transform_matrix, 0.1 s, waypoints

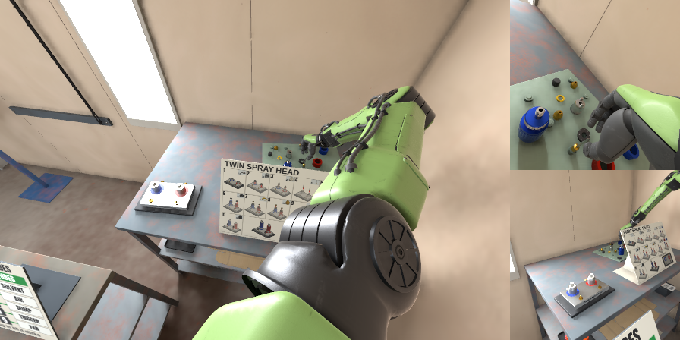R 300 -703 946, 0 0 -100, 81 -59 0, 24, tips 15 27 124, 24 66 125, 6 67 125, -10 40 66. Base. Head -52 50. Camera 97 -61 1588, 40 -51 -77, -79 -61 0
matrix: 0.589 0.808 0.002 0.300 0.808 -0.589 -0.001 -0.703 0.001 0.002 -1.000 0.946; gripper: 0.024; thumb: 0.015 0.027 0.124; index: 0.024 0.066 0.125; middle: 0.006 0.067 0.125; ring: -0.010 0.040 0.066
base: 0.000 0.000 0.000
head: -0.909 0.873

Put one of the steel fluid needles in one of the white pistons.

matrix: 0.575 0.818 0.006 0.297 0.818 -0.575 0.001 -0.705 0.004 0.004 -1.000 0.944; ring: -0.010 0.041 0.065
base: 0.000 0.000 -0.001
head: -0.904 0.876
